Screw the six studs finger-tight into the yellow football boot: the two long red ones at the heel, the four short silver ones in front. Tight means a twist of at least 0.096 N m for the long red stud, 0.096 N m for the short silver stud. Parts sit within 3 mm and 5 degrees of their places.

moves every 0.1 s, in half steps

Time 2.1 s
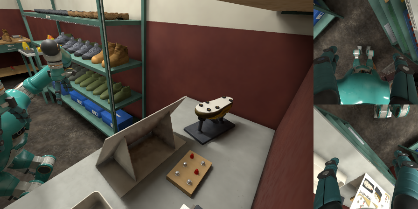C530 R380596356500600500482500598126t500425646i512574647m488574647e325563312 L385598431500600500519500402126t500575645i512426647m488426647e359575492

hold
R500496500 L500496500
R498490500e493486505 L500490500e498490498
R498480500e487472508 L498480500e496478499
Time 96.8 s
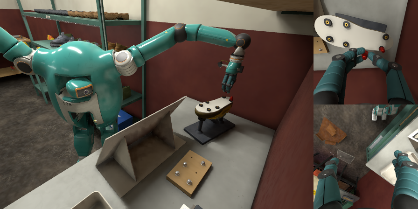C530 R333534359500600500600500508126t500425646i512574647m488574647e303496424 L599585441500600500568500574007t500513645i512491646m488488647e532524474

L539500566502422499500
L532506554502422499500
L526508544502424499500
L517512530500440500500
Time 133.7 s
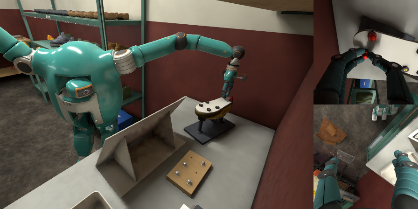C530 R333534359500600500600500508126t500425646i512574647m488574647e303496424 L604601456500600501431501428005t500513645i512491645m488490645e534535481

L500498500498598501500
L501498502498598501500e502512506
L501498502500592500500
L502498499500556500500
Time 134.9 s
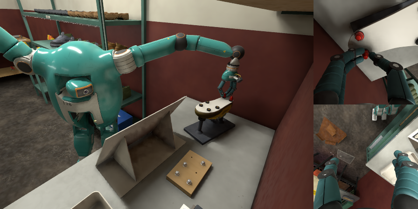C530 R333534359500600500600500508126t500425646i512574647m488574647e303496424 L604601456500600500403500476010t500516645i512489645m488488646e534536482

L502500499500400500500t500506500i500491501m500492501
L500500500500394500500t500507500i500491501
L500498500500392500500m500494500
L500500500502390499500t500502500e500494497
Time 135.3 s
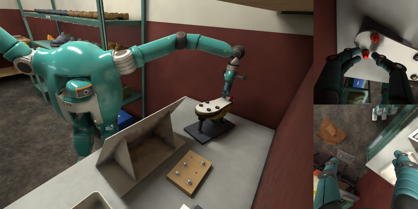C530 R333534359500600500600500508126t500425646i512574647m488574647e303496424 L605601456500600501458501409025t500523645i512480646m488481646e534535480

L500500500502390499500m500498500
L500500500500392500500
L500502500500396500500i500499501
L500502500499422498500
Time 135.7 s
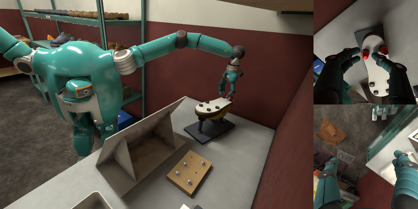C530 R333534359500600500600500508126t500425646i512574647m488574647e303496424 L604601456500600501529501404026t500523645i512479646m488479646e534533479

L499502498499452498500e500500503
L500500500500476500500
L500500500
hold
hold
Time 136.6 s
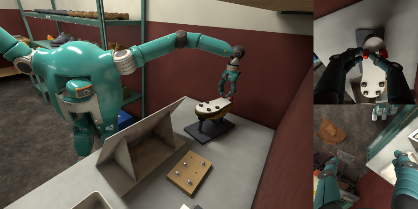C530 R333534359500600500600500508126t500425646i512574647m488574647e303496424 L604601456500600501550500413013t500516645i512486646m488486647e534533479

L500500500500512500500t500489494i500508496m500508496
L500498503500524500500t500482490i500514493m500513493
L498498504500540500500t500486493i500509496m500509496
L498498504500552500500t500487494m500509497
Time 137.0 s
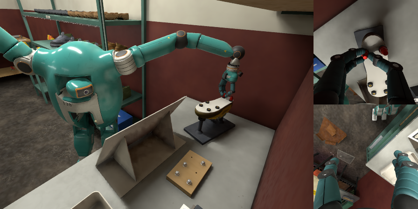C530 R333534359500600500600500508126t500425646i512574647m488574647e303496424 L604601456500600500528500404005t500513644i512491644m488490644e534533479

L498498504500558500500t500485493i500508497m500509497
L501496504500560500500t500482491i500510496m500510496
L501496504500560500500e501510507
L501496504500560500500t500481491i500511496m500511496
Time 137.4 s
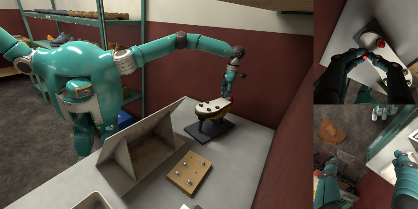C530 R333534359500600500600500508126t500425646i512574647m488574647e303496424 L604601456500600500483500401005t500513643i512491644m488491644e534534480

L499498506500560500500i500512495m500512495
L501498504502560499500
L501498504502560499500
L501498504500556500500
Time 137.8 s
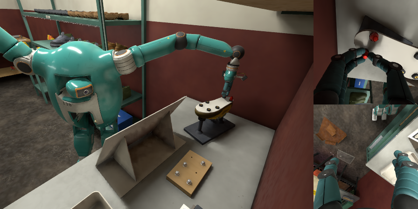C530 R333534359500600500600500508126t500425646i512574647m488574647e303496424 L604601456500600500447501415004t500513644i512491645m488492644e534535481

L501498504500544500500
L503500503500530500500
L503500503500522500500t500480490i500514493m500509496
L503502503502520499500i500515493m500506498
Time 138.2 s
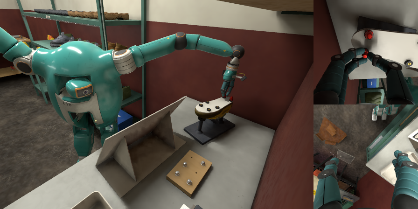C530 R333534359500600500600500508126t500425646i512574647m488574647e303496424 L604601456500600500427500432001t500511643i512490645m488497642e534535481

L504504502502520499500t500486494i500514494m500499501
L505504503500524500500t500490496i500511495m500495502
L505504503500538500500t500494498i500509497m500491504e503510503
L505504503502550499500t500498500i500506498m500487505
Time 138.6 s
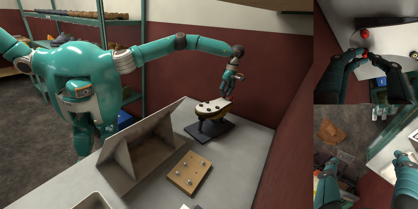C530 R333534359500600500600500508126t500425646i512574647m488574647e303496424 L604601456500600500415500448001t500511643i512488646m488498642e534536481

L505504503500542500500
L504504502500528500500i500508497
L503506500500522500500t500496498m500493503
L504504502500520500500i500503499m500504498
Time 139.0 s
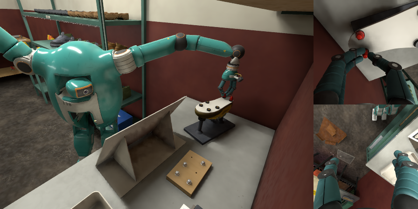C530 R333534359500600500600500508126t500425646i512574647m488574647e303496424 L604601456500600500404500473006t500512644i512491645m488487647e534537482

L503504503500520500500m500506498
L503504503500522500500t500495498
L503504503500536500500t500494498i500503499m500504499
L503504503502548499500t500493498i500504499
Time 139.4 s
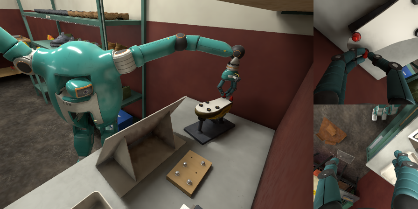C530 R333534359500600500600500508126t500425646i512574647m488574647e303496424 L604601456500600500400500496004t500512644i512491645m488491645e534537482

L503504503502532499500t500492497i500505498
L503504503500512500500m500503499
Lt500493498m500502499
Lt500498499i500502499m500499500
L501502502t500498500
hold
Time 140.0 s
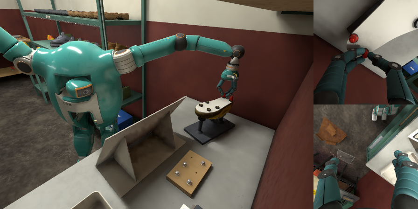C530 R333534359500600500600500508126t500425646i512574647m488574647e303496424 L604600457500600500400500506004t500512644i512490645m488491645e534537482

L503502500
hold
L500500500t500497499m500499501
hold
Lt500497499m500500501
Li500503499m500501500
hold
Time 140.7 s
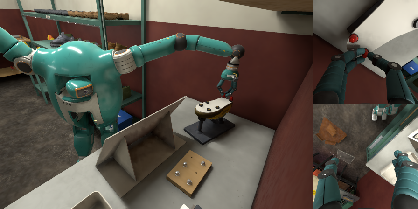C530 R333534359500600500600500508126t500425646i512574647m488574647e303496424 L604600456500600500400500506004t500512645i512491645m488491646e534537482

L503504500500498500500t500499500i500501500
L504506502500494500500t500501500i500499500m500499500
L504506502500476500500t500502500i500498500m500498500
L503506500500452500500t500503500i500496500m500496500
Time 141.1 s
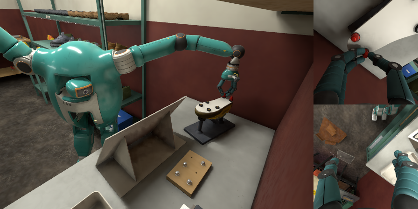C530 R333534359500600500600500508126t500425646i512574647m488574647e303496424 L604601457500600500400500492007t500514645i512490645m488490645e534537481

L501506502500428500500t500504500i500495500m500495500
L501504502500406500500t500507500i500490501m500491501
L500502500502394499500t500508500i500489501m500491501e499494498
L499500498502392499500t500507500i500492501
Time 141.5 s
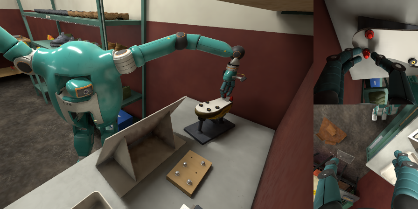C530 R333534359500600500600500508126t500425646i512574647m488574647e303496424 L604601457500600501423501436021t500520645i512482646m488483646e534535481

L499498498499390498500t500502501i500497501
L499500498499390498500
L502500499500390500500m500499500e501496494
L502500499500390500500t500499500
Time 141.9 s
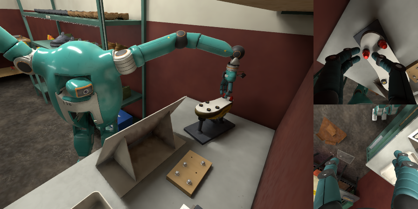C530 R333534359500600500600500508126t500425646i512574647m488574647e303495425 L604601456500600500507500400026t500523646i512479647m488479646e534533480

L500500500500412500500
L500502500500442500500
L500502500500468500500
hold
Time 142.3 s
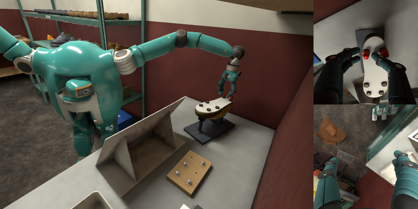C530 R333534359500600500600500508126t500425646i512574647m488574647e303495425 L604601457500600501545501411026t500522646i512479647m488479646e534532479

L500500500500498500500
hold
Lt500499500i500501500
Lt500490500i500509500m500509500
Lt500497499i500502500m500502500
Lt500489496i500508498m500508498
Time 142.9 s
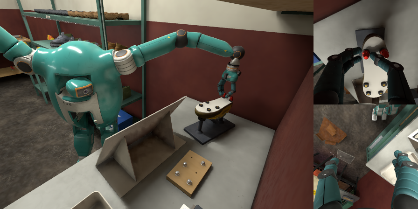C530 R333534359500600500600500508126t500425646i512574647m488574647e303495425 L604601456500600501545501411017t500517646i512484647m488483647e534532479

Lt500500499i500505500m500505500
Lt500501500i500504500m500504500
Lt500502501i500503501m500503501
Lt500498500i500501500m500501500
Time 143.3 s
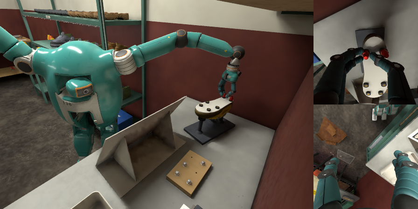C530 R333534359500600500600500508126t500425646i512574647m488574647e303495425 L604601456500600501545501411013t500518645i512488646m488488646e534532479

Lt500489496i500507497m500507497
Lt500481492i500513494m500513494
Lt500479490i500515493m500515493
Lt500479490i500514494m500515493
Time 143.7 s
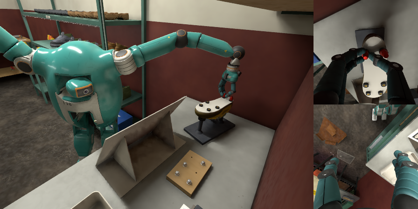C530 R333534359500600500600500508126t500425646i512574647m488574647e303495425 L604602456500600501545501411006t500514644i512492645m488491645e534532479

Lm500514494
L498498501500506500500
L498498501500518500500
L500498503500524500500
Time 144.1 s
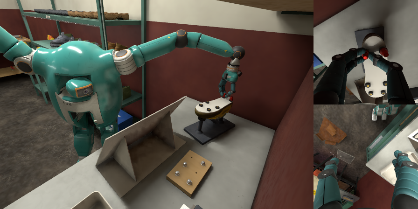C530 R333534359500600500600500508126t500425646i512574647m488574647e303495425 L604602456500600501537501407006t500514644i512491645m488491645e534532479

L500498503500522500500
L500498503500520500500
L500500500500494500500
hold
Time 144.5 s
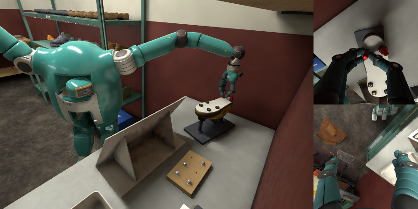C530 R333534359500600500600500508126t500425646i512574647m488574647e303495425 L605602456500600501535501406006t500514644i512491645m488491645e534532478

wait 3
L498496501t500489495i500508496m500508497
L498492501t500499500i500501500m500501500
L500478500t500501500i500499500m500499500
L499462498t500502500i500497500m500497500
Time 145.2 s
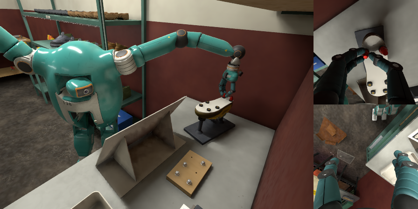C530 R333534359500600500600500508126t500425646i512574647m488574647e303495425 L605600456500600501535501406007t500515645i512491646m488490646e534532478

L494452489500506500500t500504500i500495500m500495500
L489450478500510500500t500507501i500489501m500491501
L476460449500510500500m500492501
L462474425500510500500i500493501m500494501
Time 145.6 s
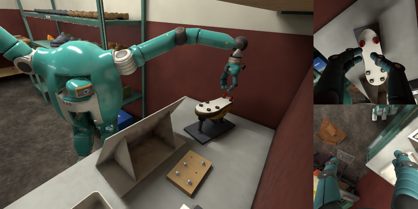C530 R333534359500600500600500508126t500425646i512574647m488574647e303495425 L602589450500600501529500404020t500520645i512483646m488483646e533528479

L455486415500510500500i500496500m500496500e499496498
L453494412498510501500t500501500i500498500
L452500410498512501500
L450502409500512500500
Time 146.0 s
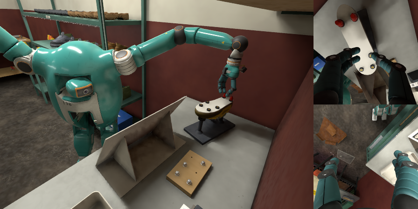C530 R333534359500600500600500508126t500425646i512574647m488574647e303495424 L591587431500600500521500402026t500522645i512479646m488479646e533527477

L453502406500510500500
L455504405498510501500
L453504409498510501500
L452502410500510500500
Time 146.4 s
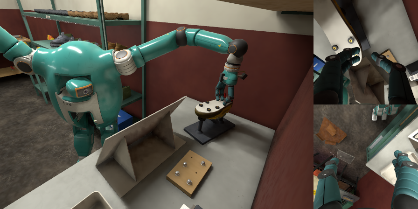C530 R333534359500600500600500508126t500425646i512574647m488574647e303495424 L581588410500600500513500401026t500522645i512479646m488479646e535528470

L452500410500510500500
L450500412498510501500
L453500409498512501500
L456502406500512500500
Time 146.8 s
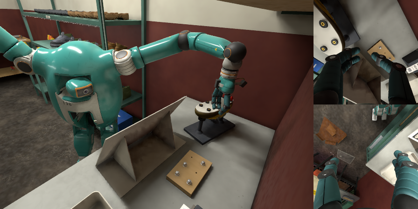C530 R333534359500600500600500508126t500425646i512574647m488574647e303495425 L570588390500600500505500400026t500522645i512479646m488479646e539532458

L457516411500510500500
L459534419498510501500
L469560437498510501500
L480582454499510498500
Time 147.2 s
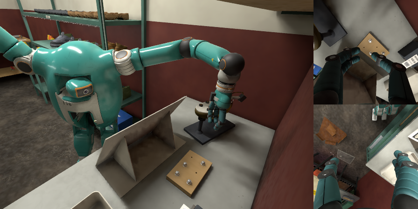C530 R333534359500600500600500508126t500425646i512574647m488574647e303495425 L562593374500600500498500400026t500522645i512479646m488479646e540538444

L487598469499510498500e501522470
L492600481500510500500e501518476
L493588485498512501500
L494578489498512501500
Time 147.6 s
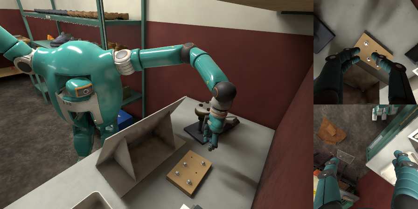C530 R333534359500600500600500508126t500425646i512574647m488574647e303495424 L559617367500600500488500401026t500522645i512479646m488479646e540543438

L498562494499510498500
L497552497499510498500
L499538498500508500500
L500524500500504500500
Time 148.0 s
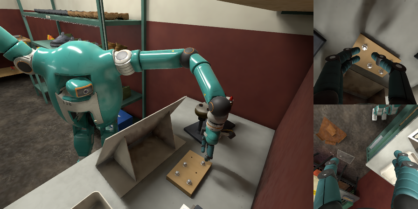C530 R333534359500600500600500508126t500425646i512574647m488574647e303495425 L558629366500600500481500402026t500522645i512479646m488479646e541547435

L501512502
L501506502500502500500
hold
hold
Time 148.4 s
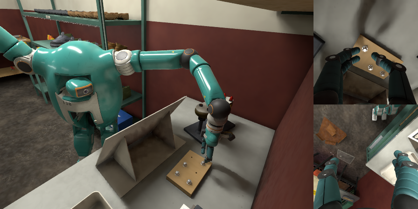C530 R333534359500600500600500508126t500425646i512574647m488574647e303495425 L559631367500600500480500402026t500522645i512479646m488479646e541547435

L498510501
L497520503
L495530504
L495534504
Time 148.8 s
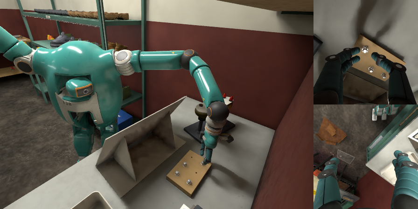C530 R333534359500600500600500508126t500425646i512574647m488574647e303495425 L558634367500600500480500402026t500522645i512479646m488479646e541549434

L500532503
L503524503
L503518503
L500512500
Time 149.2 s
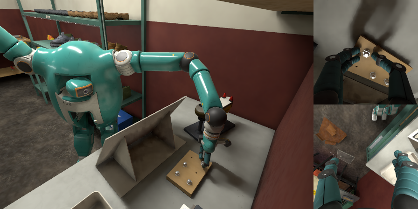C530 R333534359500600500600500508126t500425646i512574647m488574647e303495425 L558640368500600500480500402026t500522645i512479646m488479646e541551433

hold
hold
hold
L500500497t500495500i500505500m500505500
L502500496
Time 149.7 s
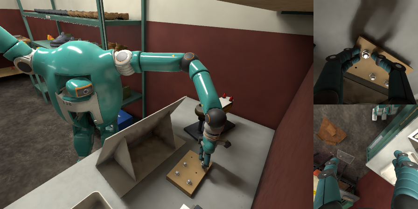C530 R333534359500600500600500508126t500425646i512574647m488574647e303495425 L558641367500600500480500402022t500520645i512481646m488481646e541551433

hold
Lt500495500i500505500m500505500
Lt500495500i500505500m500505500
L500500500
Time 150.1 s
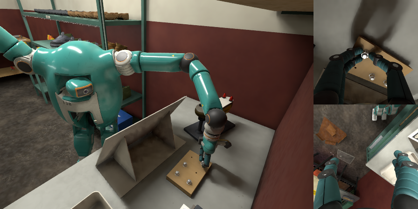C530 R333534359500600500600500508126t500425646i512574647m488574647e303495425 L558641367500600500480500402013t500515645i512486647m488485647e541552433

Lt500495500i500505500m500505500
L500500500t500501500i500505500m500500499
Li500502500m500500499
Lt500496498i500502499m500503499
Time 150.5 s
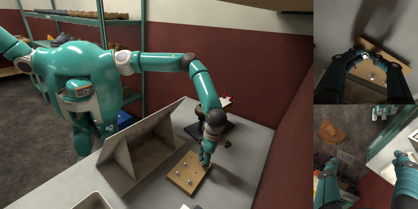C530 R333534359500600500600500508126t500425646i512574647m488574647e303495425 L558641367500600500480500402010t500515646i512489647m488486646e541552433

Lt500491497i500503498m500506499
Lt500493498i500502499m500504499
Lt500494498i500503499m500505499
Lt500494498m500506498
hold
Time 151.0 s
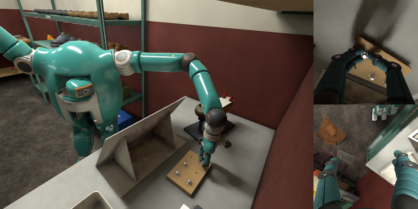C530 R333534359500600500600500508126t500425646i512574647m488574647e303495425 L558641367500600500480500402008t500513645i512489647m488487647e541552433

hold
L500494500
L500488500500498500500
L497478500
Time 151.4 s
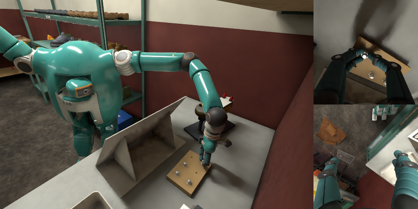C530 R333534359500600500600500508126t500425646i512574647m488574647e303495425 L558639367500600500481500402008t500513645i512489647m488487647e541551433

L496468498500494500500
L497454500500466500500
L501440502500436500500
L504424502500424500500
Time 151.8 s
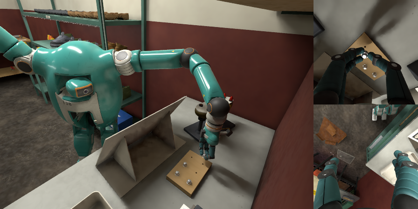C530 R333534359500600500600500508126t500425646i512574647m488574647e303495425 L558627367500600500514500401008t500513645i512489647m488487647e541547436

L504416505500424500500i500504498m500507497
L502414509500422500500t500493497i500505498m500508497
L502416512500422500500t500492497
L503416516501422502500
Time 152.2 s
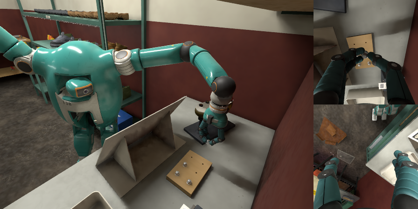C530 R333534359500600500600500508126t500425646i512574647m488574647e303495425 L559608369501600499567499426007t500513645i512489646m488487647e540541441

L504418517501422502500m500508497
L509420524500422500500
L516422531500422500500
L524430542501424502500
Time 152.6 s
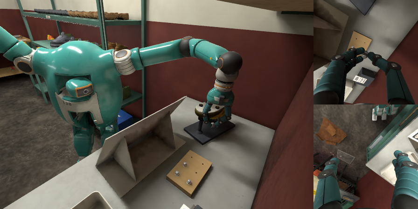C530 R333534359500600500600500508126t500425646i512574647m488574647e303495425 L561591375501600500597499476007t500513645i512490646m488487647e540536446

L533444553501424502500
L537468563500422500500
L537490573500422500500
L535500577500424500500e493488555
